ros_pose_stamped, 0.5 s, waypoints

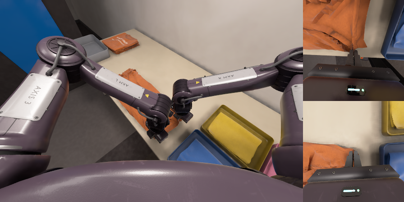R 420 -176 67, 21 -22 -95, -76 -65 -1, 3. L 306 -23 65, 1 0 -100, -79 -61 -1, 2. Base. Head 0 55. Camera 128 -1 649, 57 0 -82, 0 -100 0
right_pose: {position: {x: 0.4197, y: -0.1760, z: 0.0671}, orientation: {x: 0.898, y: -0.412, z: 0.144, w: 0.058}}
right_gripper: {position: 0.0033}
left_pose: {position: {x: 0.3060, y: -0.0230, z: 0.0655}, orientation: {x: -0.898, y: 0.439, z: -0.005, w: 0.003}}
left_gripper: {position: 0.0022}
base: {forward: 0.0000, left: 0.0000, turn_left: 0.000}
head: {pan: 0.000, tilt: 0.961}

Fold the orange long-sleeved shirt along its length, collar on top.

right_pose: {position: {x: 0.4213, y: -0.1772, z: 0.0723}, orientation: {x: 0.893, y: -0.423, z: 0.141, w: 0.066}}
right_gripper: {position: 0.0018}
left_pose: {position: {x: 0.3070, y: -0.0229, z: 0.0714}, orientation: {x: -0.904, y: 0.428, z: 0.000, w: 0.002}}
left_gripper: {position: 0.0016}
base: {forward: 0.0001, left: -0.0001, turn_left: 0.000}
